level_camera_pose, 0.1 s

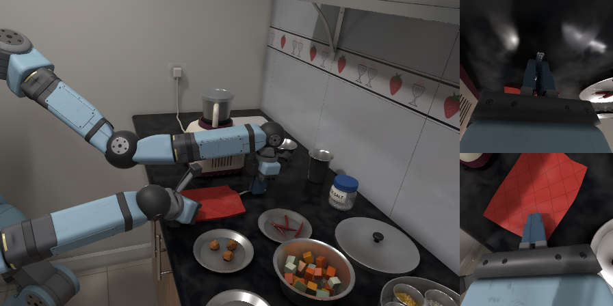R -52 533 706, 45 57 69, 84 -1 -55, 0. L 125 543 838, -12 99 -6, 47 0 -88, 7. Camera 558, 4 46 89, 100 -8 0
R487633426545557569584499445000 L531636460488599494547500412007

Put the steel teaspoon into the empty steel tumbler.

R487634426545557568584500445000 L532636460491599495547500412000
